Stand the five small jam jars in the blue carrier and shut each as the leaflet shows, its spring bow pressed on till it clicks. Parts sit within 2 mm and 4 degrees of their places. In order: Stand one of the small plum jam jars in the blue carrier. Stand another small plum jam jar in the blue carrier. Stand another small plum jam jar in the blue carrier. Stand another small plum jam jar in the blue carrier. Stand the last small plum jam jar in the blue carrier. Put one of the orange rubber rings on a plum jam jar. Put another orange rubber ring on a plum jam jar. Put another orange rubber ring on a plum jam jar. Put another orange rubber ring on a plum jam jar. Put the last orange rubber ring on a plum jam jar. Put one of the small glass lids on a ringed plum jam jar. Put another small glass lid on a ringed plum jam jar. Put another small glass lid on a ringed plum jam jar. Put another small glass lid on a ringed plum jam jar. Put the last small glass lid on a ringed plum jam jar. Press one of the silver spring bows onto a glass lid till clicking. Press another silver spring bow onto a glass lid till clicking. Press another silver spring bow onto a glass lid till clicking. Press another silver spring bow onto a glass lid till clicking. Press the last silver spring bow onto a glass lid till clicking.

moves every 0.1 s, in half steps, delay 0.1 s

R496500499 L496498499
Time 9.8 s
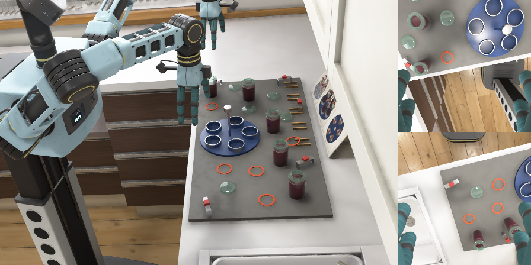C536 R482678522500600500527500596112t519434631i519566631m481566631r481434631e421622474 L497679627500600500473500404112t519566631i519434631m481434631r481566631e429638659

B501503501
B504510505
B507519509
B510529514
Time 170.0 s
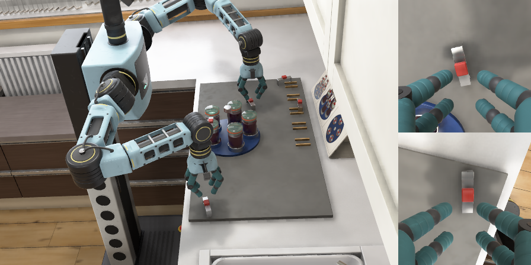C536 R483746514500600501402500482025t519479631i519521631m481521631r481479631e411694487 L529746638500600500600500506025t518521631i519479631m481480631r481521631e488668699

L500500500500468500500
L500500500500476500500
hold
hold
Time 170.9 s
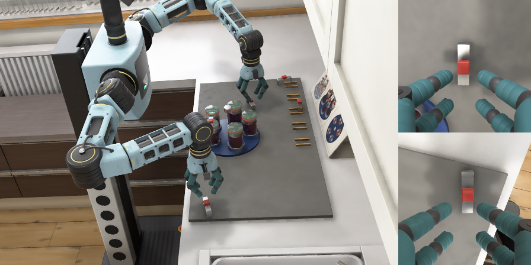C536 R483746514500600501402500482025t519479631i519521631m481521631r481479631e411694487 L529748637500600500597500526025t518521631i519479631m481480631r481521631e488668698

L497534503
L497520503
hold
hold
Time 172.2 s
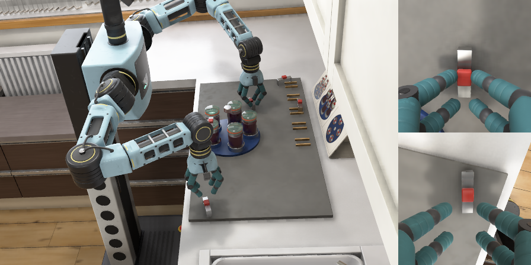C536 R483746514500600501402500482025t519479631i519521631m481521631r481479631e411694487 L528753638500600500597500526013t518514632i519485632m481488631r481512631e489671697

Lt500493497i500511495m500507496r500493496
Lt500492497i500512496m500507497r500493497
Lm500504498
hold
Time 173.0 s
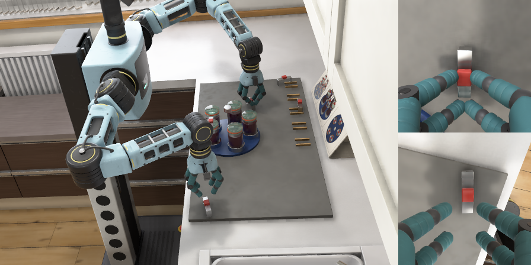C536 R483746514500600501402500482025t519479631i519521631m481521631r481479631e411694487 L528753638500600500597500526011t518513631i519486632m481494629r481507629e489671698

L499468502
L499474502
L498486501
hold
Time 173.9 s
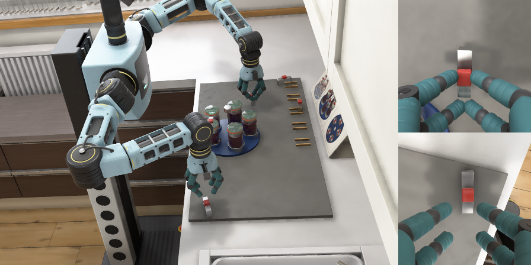C536 R483746514500600501402500482025t519479631i519521631m481521631r481479631e411694487 L528747637500600500597500525011t518513631i519486632m481494629r481507629e488668698

L478426467500516500500
L467418447500520500500
L458418433500522500500
L449424420500524500500e501462451
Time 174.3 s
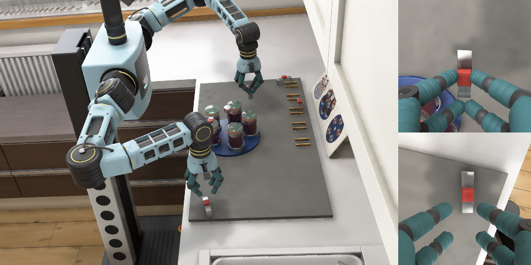C536 R483746514500600500402500482025t519479631i519521631m481521631r481479631e411694487 L525735632500600500599500517011t518513631i519486632m481494629r481507629e487663697

L444436415500524500500e501464442
L445456413500522500500
L448478418498520499500
L459504437498516501500
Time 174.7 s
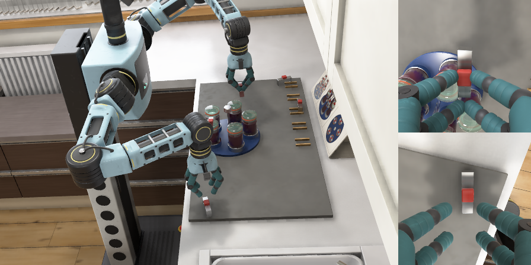C536 R483746514500600500402500482025t519479631i519521631m481521631r481479631e411694487 L515723615501600501600499501011t518513631i519486632m481494629r481507629e487656684

L472520459498512501500
L484522481
hold
hold
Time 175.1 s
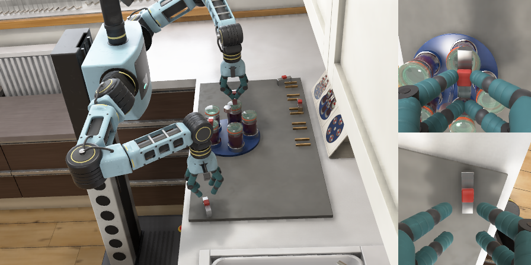C536 R483746514500600501402500482025t519479631i519521631m481521631r481479631e411694487 L511726608500600500600500495011t518513631i519486632m481494629r481507629e489657680

L498500501
hold
R498502499
R495518495 L499506504t500493498i500513495
R492534490498498501500 L498512506
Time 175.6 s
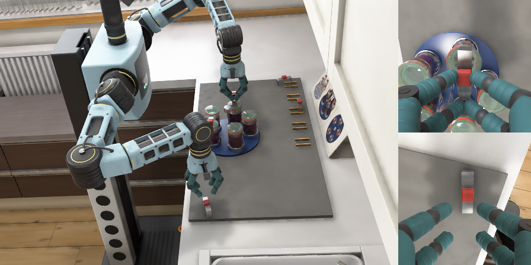C536 R483746514500600501402500482025t519479631i519521631m481521631r481479631e411694487 L511726608500600500600500495011t518513631i519486632m481494629r481507629e489658680

R492538492 L498522506
R495532497 L497528503
R496518501 L498530501
Rt500505499i500496500m500496500r500504500 L498528501
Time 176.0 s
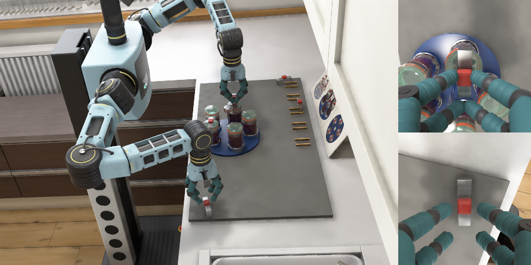C536 R482752513499600500402499481025t519479631i519521631m481521631r481479631e410694487 L511730608500600500600500495011t518513631i519486632m481494629r481507629e489659680

R498500501t500505499 L498524501
Rt500505500i500496500m500496500r500504500 L497520503
Rt500504500i500496500m500496500r500504500 L499512504
Rt500504500i500496500m500496500r500504500
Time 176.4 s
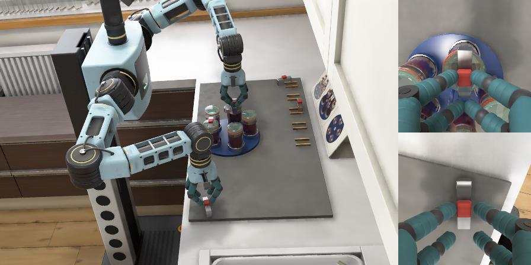C536 R482753512500600500402500481016t519484631i519517631m481517631r481483631e410694487 L511734608500600500600500495011t518513631i519486631m481494629r481507629e490661680

R499488502t500504500i500496500m500496500r500504500 L499494502
R499476502t500499500i500501500m500496500r500504500 L499486502
R499468502m500496501r500504501 L499484502
R497470503t500503499i500495498m500498499r500502499
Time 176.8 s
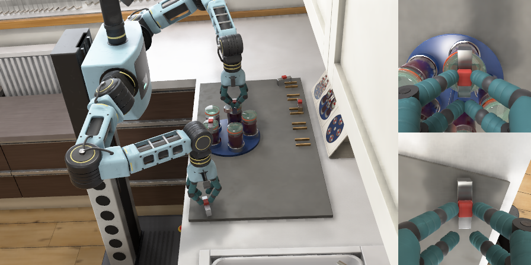C536 R482752512500600500402500481014t519486631i519516632m481513631r481487631e410694487 L511734608500600500600500495011t518514631i519486631m481494629r481507629e490661680

R497478503t500507498i500490497m500494497r500506497
Rt500508497i500488496m500493496r500507496
Rt500501501i500498501m500501501r500500501
Rt500498501i500502501m500501501r500499501
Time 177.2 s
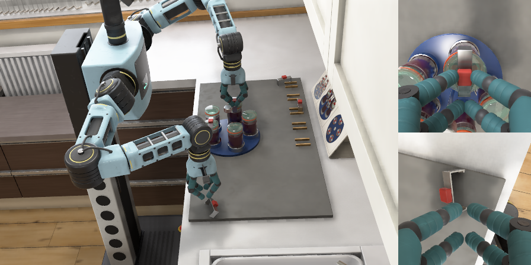C536 R482748513500600500402500481000t519492629i519507628m481507628r481493628e410694487 L511733608500600499600500495011t518514632i519486631m481494629r481507629e490660680

Rt500502500i500498499m500496499r500504499
Rt499500500i500500501m500500501r500500501
R498498501500498500500t500501500i500498500m500499500r500501500
R500498500500484500500t500498500i500501500m500502500r500498500 L498504501
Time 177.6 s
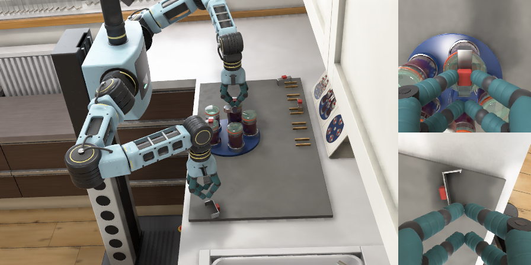C536 R482748512500600500402499481000t518491630i519508630m481508630r481492630e410694487 L511733608500600499600500495011t518514632i519486631m481494629r481507629e490660680

R504500499500470500500t500495501i500505501m500506501r500495501 L498510501
R506500500500458500500t500489501i500513501m500513501r500488501 L498510501
R509498498500454500500t500493501i500509501m500509501r500492501 Lt500494498i500509496m500503499r500497499
R507498498501454498500t500489501i500512501m500512501r500488501 Lt500498500i500503499m500501500r500499500
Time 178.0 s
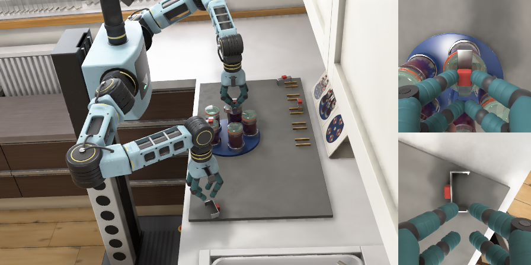C536 R483748512499600500407499464015t519484631i519515631m481515631r481485631e411693487 L511734608500600499600500495011t518514631i519486631m481494629r481507629e490661680

R507498498501454498500t500495500i500506500m500506500r500494500 L497498503t500501500i500499500m500499500r500501500
R507500498500454500500t500491500i500510500m500509500r500490500 L499480502t500503500i500497500m500497500r500503500
R509500498500454500500t500496500i500505500m500505500r500495500 L502464507500502500500t500505500i500495500m500495500r500505500
R509498498500454500500t500492500i500509500m500509500r500491500 L516460527500512500500t500507499i500493499m500490501r500510501
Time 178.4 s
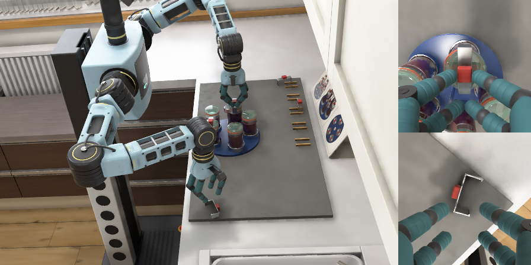C536 R485748511500600500423500436036t519474631i519526631m481526631r481474631e412692487 L511731608500600500600500494018t518517632i519483632m481491629r481510629e490660680

R509498498500454500500t500495500i500505500m500505500r500495500 L532472552500524500500t500505500i500495500m500490502r500510502
R508498500498454499500t500491500i500509500m500509500r500491500 L547490573500534500500t500502500i500498500m500492502r500508502
R508498500498454499500t500495500i500505500m500505500r500495500 L556504585500540500500m500495501r500505501
R509498498500454500500t500492500i500509500m500509500r500491500 L560514591500544500500
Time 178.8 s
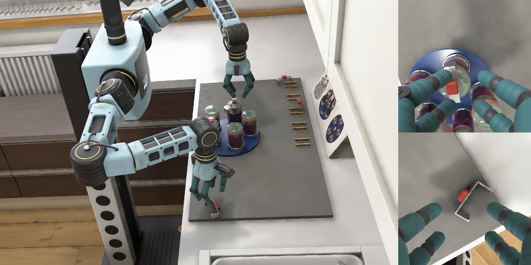C536 R487748511500600500444499417052t519465631i519534631m481534631r481466631e414691487 L518729619500600499597500477026t518521632i519479631m481481631r481519631e489661689

R507498498500454500500t500495500i500505500m500506500r500494500 L560516591501546498500m500498500e493520550
R507500498500454500500t500492500i500508500m500509500r500491500 L559518590502544499500
R507500498501454498500m500506500r500494500 L559520590502544499500
R507498498501454498500t500494500i500507500m500506500r500494500 L560520591501544498500
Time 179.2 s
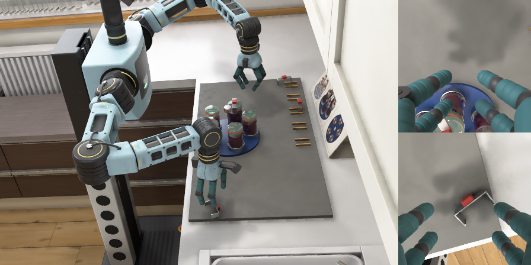C536 R488748510499600500470500405068t519457632i519541631m481542631r481458631e416690486 L529732634500600500587500451026t518521632i519479631m481479631r481521631e487665698

R509498498500454500500 L560522591501544498500
R509498498498456499500 L560524593501544498500
R509498498500456500500 L559524590501544498500
R507498498500454500500 L559524590501546498500
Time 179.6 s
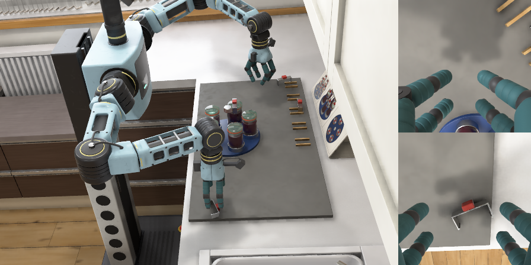C536 R490748509500600500498500400076t519454632i519546631m481545631r481455631e417690486 L541736650500600499571500429026t518521632i519479631m481479631r481521631e486671704

R507498498500454500500 L559524590501546498500
R507500498500454500500 L559526588501546498500
R507500498500456500500 L557528588502544499500
R504498499500470500500 L554526583501542498500
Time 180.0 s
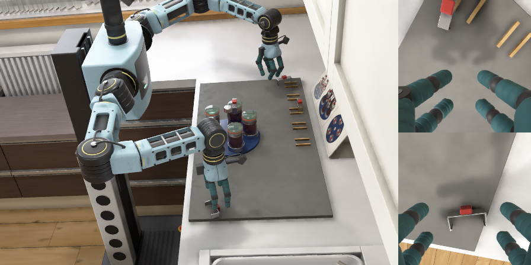C536 R492748509500600500522500403076t519454632i519546631m481545631r481455631e418689486 L550740664500600499551499414026t518521632i519479631m481479631r481521631e486674706

L550526576501538498500
L541524563501532498500
L529520545501524498500
L516512525501514498500
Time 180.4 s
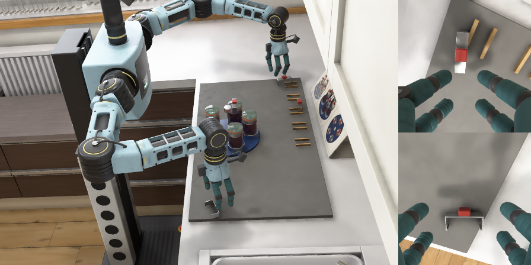C536 R492748509500600500532500405076t519454632i519546631m481545631r481455631e419689486 L558745677499600499531500405026t518521632i519479631m481479631r481521631e487679705

L506504510
hold
hold
hold
R499530504
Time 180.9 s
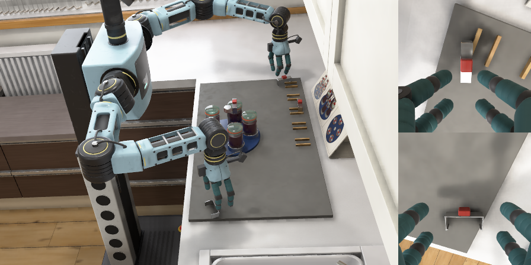C536 R492748509500600500532500405076t519454632i519546631m481545631r481455631e419689486 L560746679500600500527500404026t518521632i519479631m481479631r481521631e488681704

R501558504
R501560504
R501542504
R499526502
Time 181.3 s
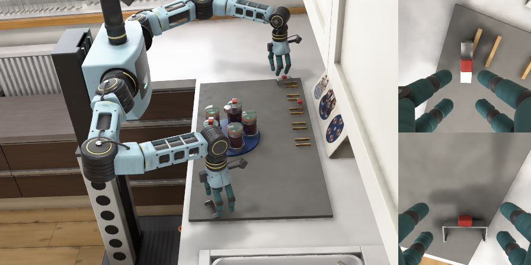C536 R493755509499600500532500405076t519454632i519546631m481545631r481455631e420689486 L560746679500600500527500404026t518521632i519479631m481479631r481521631e488681704

R498518501
R498512501
hold
hold
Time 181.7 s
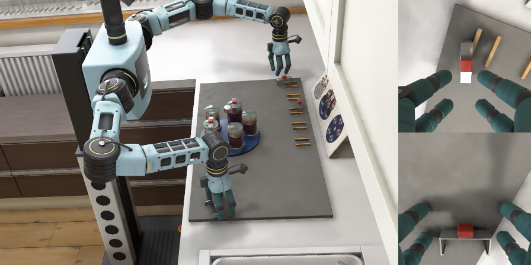C536 R493760509499600500532500405076t519454632i519546631m481545631r481455631e421689486 L560746679500600500527500404026t518521632i519479631m481479631r481521631e488680704

Rt500505500i500494500m500495500r500505500
Rt500511500i500488500m500488500r500511500
Ri500488500r500511500
Rt500501500i500498500m500498500r500502500
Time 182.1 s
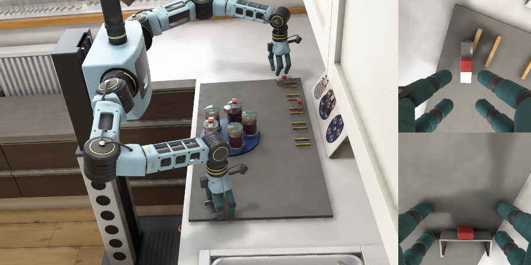C536 R493760509500600500532500405067t519458632i519541631m481541631r481459631e421689486 L560746679500600500527500404026t518521632i519479631m481479631r481521631e488681704

Rt500504499i500492499m500492499r500507499
Rt500507499i500488498m500487498r500512498
Rt500509499i500486498m500486498r500515498
Ri500491499r500513498
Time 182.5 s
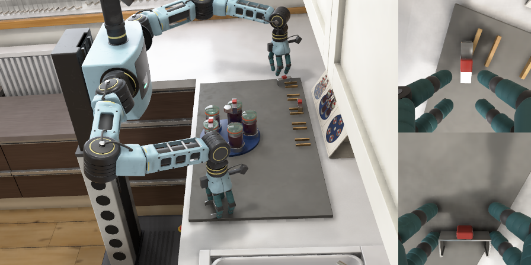C536 R493760509500600500532500405045t519467631i519528630m481535631r481465631e421689486 L560746679500600500527500404026t518521632i519479631m481479631r481521631e488681704

Rt500501500i500499500m500490499r500510499
Rt500497500i500509501m500497500r500502500
Rr500503500
Ri500507501m500496500
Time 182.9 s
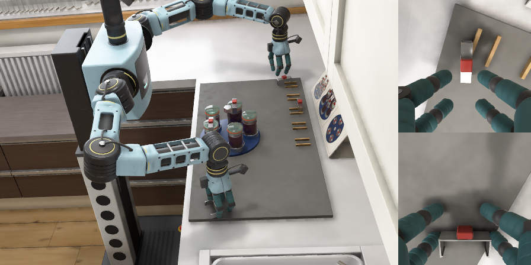C536 R493760509500600500532500405040t519470630i519526630m481536631r481465631e421689486 L560746679500600500527500404026t518521632i519479631m481479631r481521631e488681704

R498496499t500499501m500495500r500505500
R498484499
R498468501m500494500r500506500
R498446501
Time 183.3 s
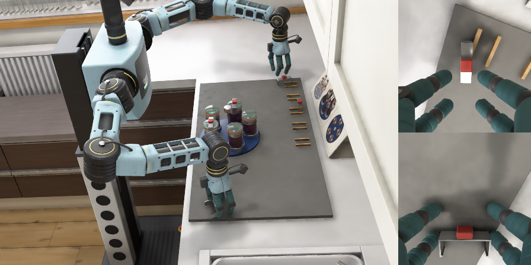C536 R493759509499600500532500405049t519467631i519532631m481536631r481464631e421689486 L560746679500600500527500404026t518521632i519479631m481479631r481521631e488681704

R498434501m500493500r500507500
R498446501
Rm500492499r500508499
hold
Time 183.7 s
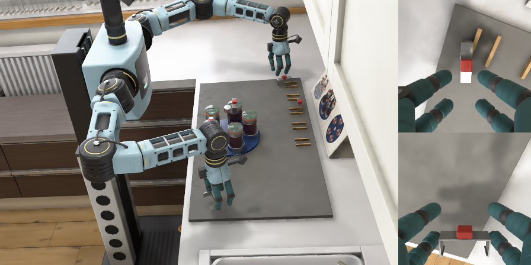C536 R493750509500600500532500405049t519467631i519532631m481536632r481464632e419689486 L560746679500600500527500404026t518521632i519479631m481479631r481521631e488680704

Rm500491499r500509499
hold
Rm500491499r500510499
Rm500490498r500510498
hold
R499498502501500498500m500489498r500511498
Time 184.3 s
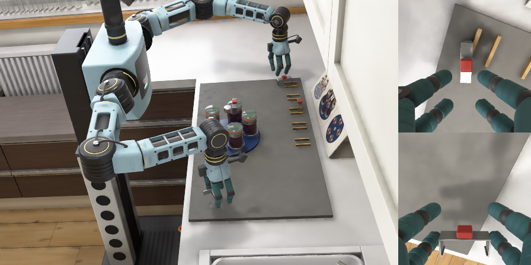C536 R493749509500600500532500405049t519467631i519532631m481535631r481465631e419689486 L560746679500600500527500404026t518521632i519479631m481479631r481521631e488680704

R506496508504500486500
R514494516508500471500r500512498e467518501 Le503502497
R521492520512500462500m500488498e455524505
R522492525514500456500e450526507
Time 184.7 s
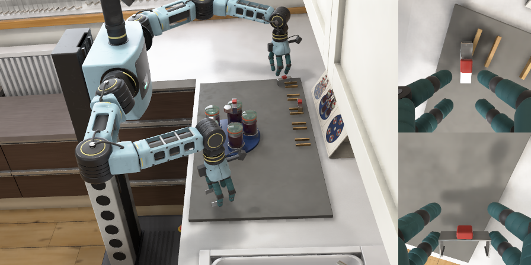C536 R495748511510599503532500405049t519467631i519532631m481535631r481465631e417690486 L560746679500600500527500404026t518521632i519479631m481479631r481521631e488681704

R523492523514500456500m500487498r500513498e450522509
R523492523514500456500e447522511
R525492523516500457500e449526513
R525494523516500455500m500486498r500514498
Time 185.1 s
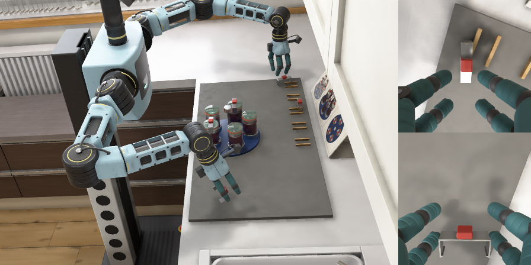C536 R500747515538592512531499405049t519467631i519532631m481535631r481465631e406695488 L560746679500600500527500404026t518521632i519479631m481479631r481521631e488681704

R525492523516498455500
R522494525514498454500m500485498r500515498 L498500501
R523492523514500456500
R523494523514500456500
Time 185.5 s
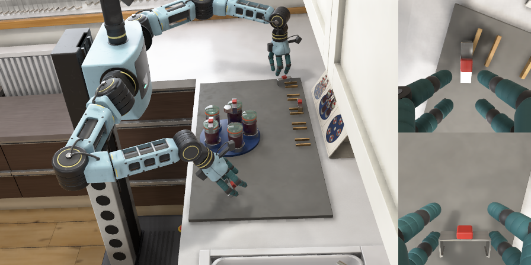C536 R505746519558579519532500405049t519467631i519532631m481535631r481465631e399698490 L560746679500600500527500404026t518521632i519479631m481479631r481521631e488680704

R525494523514500454500m500484498r500516498
R525494523514500454500
R523494523516500455500
R523496523516500457500m500483497r500517497
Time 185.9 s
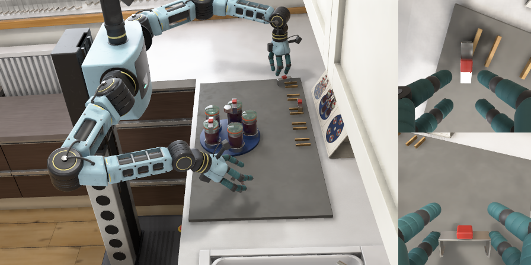C536 R511744523578556526531500405049t519467631i519532631m481535631r481465631e394701493 L560746679500600500527500404026t518521632i519479631m481479631r481521631e488680704

R523496523514500456500
R524496527514498456500m500482497
R519492530515494460500r500518497
R518496519511498468500e520510495
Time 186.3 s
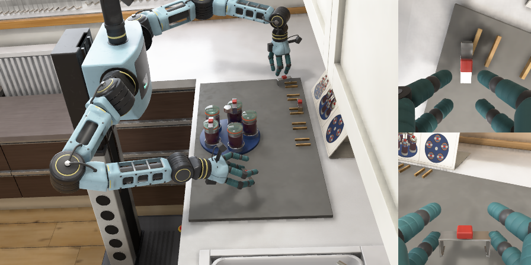C536 R516743528590532531533500405049t519467631i519532631m481535631r481465631e395704494 L560746679500600500527500404026t518521632i519479631m481479631r481521631e488680704

R517500507507504473500m500481497e544472477
R514514504506504479500m500481496r500519496e565450468
R505546503
R500560506502500494500
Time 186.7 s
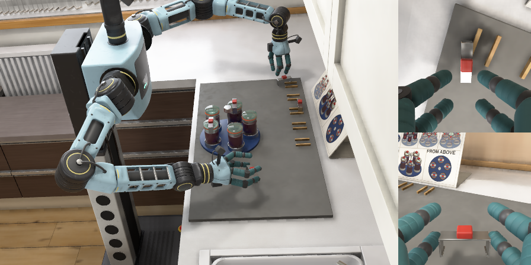C536 R519744529593519531532500405049t519467631i519532631m481535631r481465631e400701491 L560746679500600500527500404026t518521632i519479631m481479631r481521631e488680704

R497548503m500480496r500520496
R498526501
R496512501
R496510501m500479496r500521496
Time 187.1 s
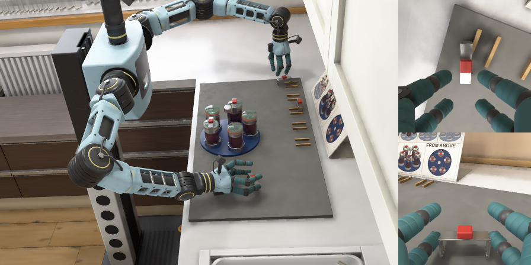C536 R519751530593517531532500405049t519467631i519532631m481535631r481465631e413694487 L560746679500600500527500404026t518521632i519479631m481479631r481521631e488680704

R498510501
R500508500m500479495
hold
Rm500478495r500522495
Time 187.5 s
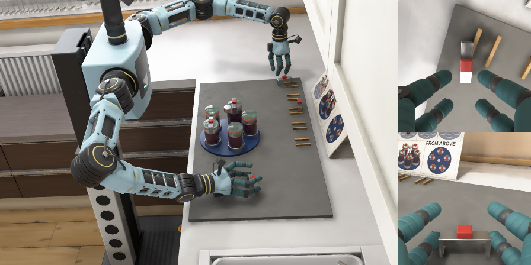C536 R519753530593517531532499405049t519467631i519532631m481534631r481465631e415693487 L560746679500600500527500404026t518521632i519479631m481479631r481521631e488680704

R498502501
Rr500523495
hold
Rt500489500i500512500m500488498r500512498
Rt500487500i500514500m500493499r500508499
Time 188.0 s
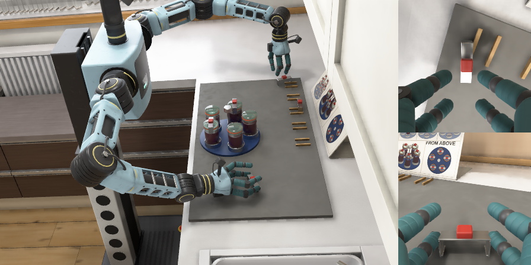C536 R519753530593517531532499405050t519467631i519533631m481535631r481465631e415693487 L560746679500600500527500404026t518521632i519479631m481479631r481521631e488680704

Rm500494499r500506499
Rm500496500r500504500
Rm500498500r500502500
Rm500500501r500501500
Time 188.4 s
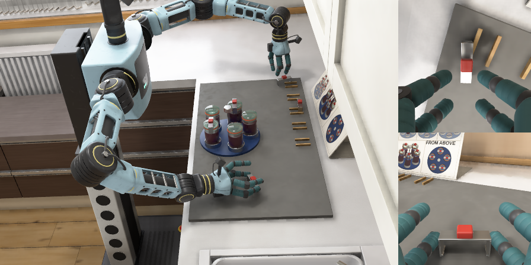C536 R519753530593518531532499405075t519455631i519546631m481536631r481464631e415693487 L560746679500600500527500404026t518521632i519479631m481479631r481521631e488680704

Rm500502500r500499500
Rm500503500r500497500
Rm500504500r500495500
Rm500507500r500493500
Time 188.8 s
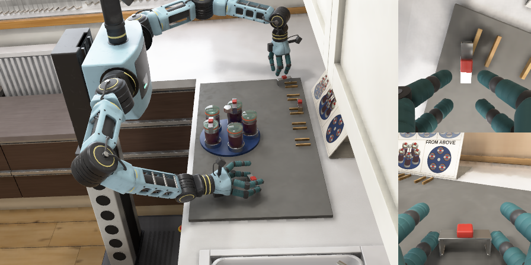C536 R519754530593518531532500405075t519454631i519546631m481538631r481463631e415693487 L560746679500600500527500404026t518521632i519479631m481479631r481521631e488680704

Rm500507500r500493500
hold
Rr500497500
hold
